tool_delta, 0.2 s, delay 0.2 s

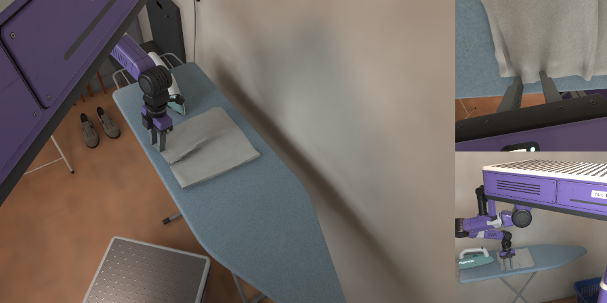R -247 918 734, -13 98 -12, 67 0 -75, 33. Camera 1814, -1 79 61, 100 1 0

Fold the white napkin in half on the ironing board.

R500503501501500500484
